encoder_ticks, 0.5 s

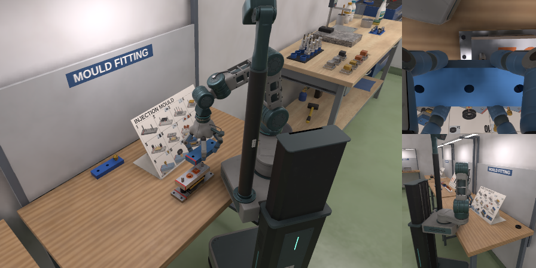R joints 22 -118 5 113 1 62 18, 182 263 994, 1 0 -100, 22 98 0, 79, tips 0 -48 156, 49 0 157, 0 50 157, -50 0 157. Torso joints 590. Base. Camera -793 530 1819, 78 -21 -59, -26 -97 -1
2297,700,2104,3339,2064,2751,2254,79,0,-48,156,49,0,157,0,50,157,-50,0,157,590,0,0,2048

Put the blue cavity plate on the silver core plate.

2168,718,2207,3242,2060,2740,2359,65,0,-20,146,6,0,139,0,6,139,-7,0,139,590,0,0,2048
